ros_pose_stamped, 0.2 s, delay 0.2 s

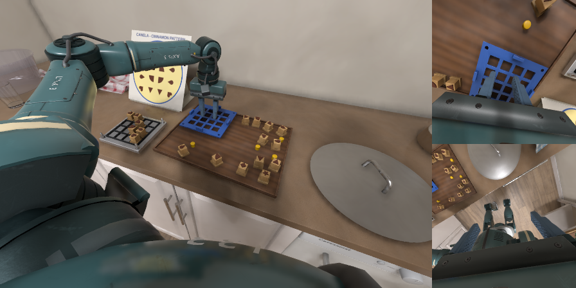R 323 -140 1361, 0 0 -100, 0 -100 0, 110. L 498 382 990, -1 1 -100, -35 94 1, 36. Base. Head 37 44. Camera 95 49 1346, 57 43 -70, 60 -80 0
right_pose: {position: {x: 0.3234, y: -0.1396, z: 1.3612}, orientation: {x: 1.000, y: 0.000, z: 0.001, w: 0.000}}
right_gripper: {position: 0.1100}
left_pose: {position: {x: 0.4981, y: 0.3820, z: 0.9904}, orientation: {x: 0.177, y: -0.984, z: -0.003, w: 0.005}}
left_gripper: {position: 0.0358}
base: {forward: 0.0000, left: 0.0000, turn_left: 0.000}
head: {pan: 0.641, tilt: 0.773}

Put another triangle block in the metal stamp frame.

right_pose: {position: {x: 0.3233, y: -0.1397, z: 1.3611}, orientation: {x: 1.000, y: 0.000, z: 0.000, w: 0.000}}
left_pose: {position: {x: 0.5822, y: 0.3098, z: 0.9867}, orientation: {x: 0.197, y: -0.980, z: -0.002, w: 0.002}}
